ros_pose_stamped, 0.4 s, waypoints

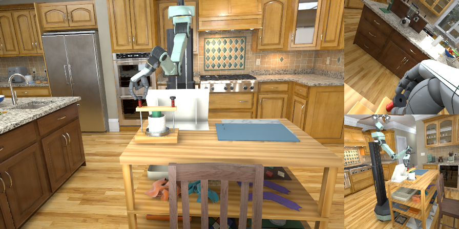R 674 -331 259, 0 0 -100, -15 -99 0, 28, tips 20 32 149, 32 80 150, 8 79 150, -13 50 69. Base. Camera 1943 -246 496, -96 7 -27, 8 100 -3
pose: {position: {x: 0.6741, y: -0.3314, z: 0.2593}, orientation: {x: -0.997, y: 0.073, z: 0.002, w: 0.000}}
gripper: {position: 0.0279}
thumb: {thumb_x: 0.0200, thumb_y: 0.0324, thumb_z: 0.1487}
index: {index_x: 0.0316, index_y: 0.0797, index_z: 0.1500}
middle: {middle_x: 0.0076, middle_y: 0.0791, middle_z: 0.1499}
ring: {ring_x: -0.0133, ring_y: 0.0503, ring_z: 0.0686}
base: {forward: 0.0000, left: 0.0000, turn_left: 0.000}

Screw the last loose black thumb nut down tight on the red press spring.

pose: {position: {x: 0.6730, y: -0.3322, z: 0.2586}, orientation: {x: -0.968, y: -0.249, z: -0.001, w: 0.001}}
gripper: {position: 0.0424}
thumb: {thumb_x: 0.0199, thumb_y: 0.0254, thumb_z: 0.1487}
index: {index_x: 0.0312, index_y: 0.0863, index_z: 0.1500}
middle: {middle_x: 0.0076, middle_y: 0.0862, middle_z: 0.1499}
ring: {ring_x: -0.0133, ring_y: 0.0493, ring_z: 0.0752}
base: {forward: 0.0001, left: 0.0000, turn_left: 0.000}
